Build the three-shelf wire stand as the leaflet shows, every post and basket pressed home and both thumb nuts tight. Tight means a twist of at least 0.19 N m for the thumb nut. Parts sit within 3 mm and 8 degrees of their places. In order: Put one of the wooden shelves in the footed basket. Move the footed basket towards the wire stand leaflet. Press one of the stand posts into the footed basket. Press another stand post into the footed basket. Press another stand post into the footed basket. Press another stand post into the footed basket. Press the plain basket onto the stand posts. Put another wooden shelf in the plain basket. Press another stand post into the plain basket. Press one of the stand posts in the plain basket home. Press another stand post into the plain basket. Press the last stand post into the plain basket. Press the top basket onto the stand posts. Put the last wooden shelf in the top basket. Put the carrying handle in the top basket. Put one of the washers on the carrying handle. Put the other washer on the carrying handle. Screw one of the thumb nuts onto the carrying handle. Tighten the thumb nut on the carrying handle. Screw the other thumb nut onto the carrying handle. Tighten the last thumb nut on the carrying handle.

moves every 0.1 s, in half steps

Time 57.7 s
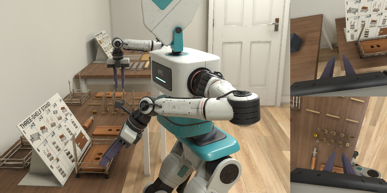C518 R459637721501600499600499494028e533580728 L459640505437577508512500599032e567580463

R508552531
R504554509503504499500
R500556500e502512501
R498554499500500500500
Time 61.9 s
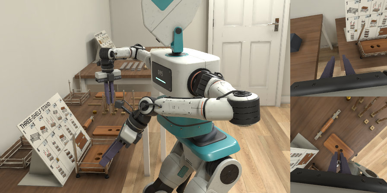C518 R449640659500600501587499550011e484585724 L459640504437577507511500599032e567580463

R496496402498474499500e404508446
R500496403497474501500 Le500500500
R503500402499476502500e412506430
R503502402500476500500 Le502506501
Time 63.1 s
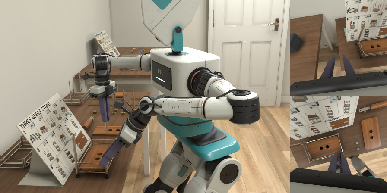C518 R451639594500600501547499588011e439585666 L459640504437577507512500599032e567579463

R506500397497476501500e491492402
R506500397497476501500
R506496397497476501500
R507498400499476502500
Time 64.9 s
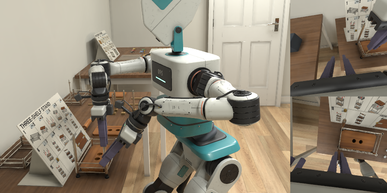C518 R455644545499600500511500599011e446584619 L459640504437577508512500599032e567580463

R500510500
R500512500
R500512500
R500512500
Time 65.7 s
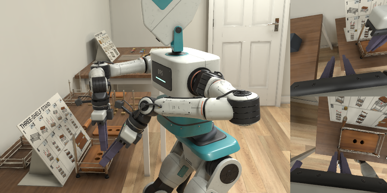C518 R454649545500600500511500599011e446587619 L459640504437577508512500599032e567580463

R500508500
R500508500
R500508500
R498508499
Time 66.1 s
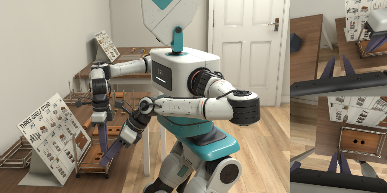C518 R454650545500600500511500599011e446587619 L459640505437577507512500599032e567580463

R498510499
R498512499
R500514500
R498500499500500500500
hold
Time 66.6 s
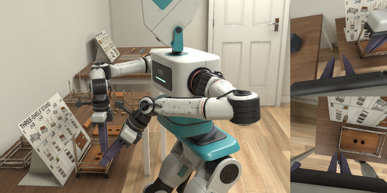C518 R455651545500600500511500599011e446588619 L459640505437577507512500599032e567580463

hold
hold
hold
hold
R502502501500500500517
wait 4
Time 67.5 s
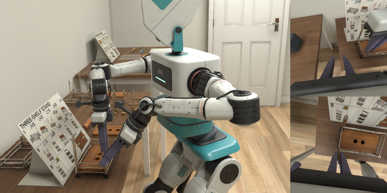C518 R454651544500600500511500599011e446587619 L459640504437577508512500599032e567580463

hold
hold
hold
hold
R498498499
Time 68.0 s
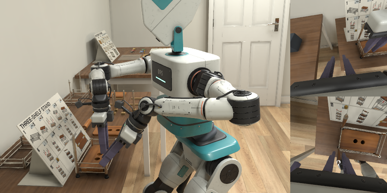C518 R455651545500600500511500599028e446588619 L459640504437577508512500599032e567580463

hold
hold
hold
R500488500
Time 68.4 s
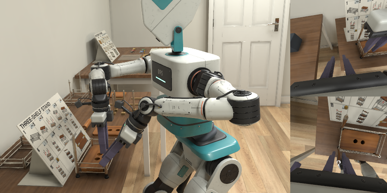C518 R454650545500600500511500599028e446588619 L459640504437577508512500599032e567580463

R500472500
R503448499
R502428501
R502416501
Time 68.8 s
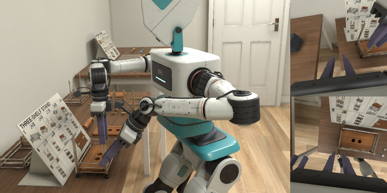C518 R455638545500600500511500599028e446582618 L459640504437577508512500599032e567580463

R501414506
R498428532500506500500e494444527
R494448562500514500500
R490474586500520500500
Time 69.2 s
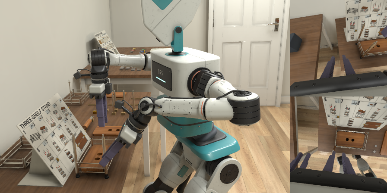C518 R454624554499600500517501598028e445572625 L459640505436577508512500599032e567580463

R488494597501522498500
R488504604501524498500
R487506606501524498500
R487506606503524499500e493488604
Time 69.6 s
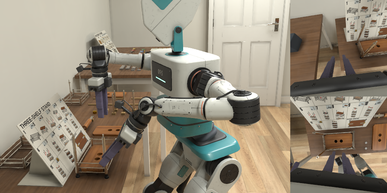C518 R451624576499600499534501594028e439573646 L459640505436577508512500599032e567580463

R490504605503524499500e503476606
R490504605503524499500
R490506605501524498500
R491506603501524498500
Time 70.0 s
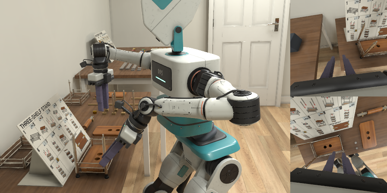C518 R449625599499600500551501586028e441571669 L459640504437577508512500599032e567579463

R491504599501524498500
R491504599503524499500e536510596
R489506602503524499500
R491504603503524499500
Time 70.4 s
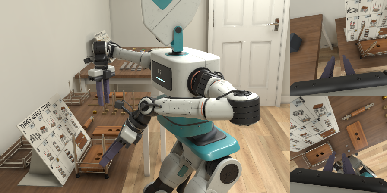C518 R447626620499600500566500576028e449574691 L459640504437577508512500599032e567580463

R494502603501524498500
R493502600501522498500
R492504602503522499500
R492506602502524501500
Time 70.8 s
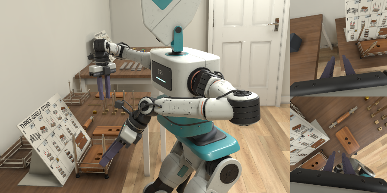C518 R446627643500600500578500563028e464579710 L459640504436577508512500599032e567580463

R494506603502526501500
R494506603503526499500
R497506602503526499500
R497508602502526501500
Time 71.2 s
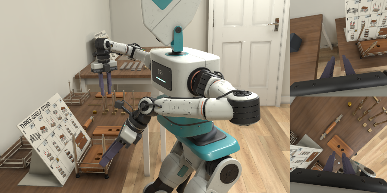C518 R445628665500600500589500546028e482584723 L459640504437577508512500599032e567580463

R499510602500526500500
R499512602501526498500
R502512601503526499500e569518518
R500514600502528501500
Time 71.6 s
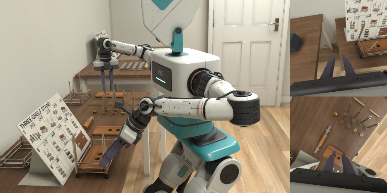C518 R445631687500600500596500528028e500587729 L459641504437577508512500599032e567580463

R500514600502528501500e567492510
R502514601502528501500e567468507
R505514600503528499500e560460503 Le500498500
R505514600503528499500
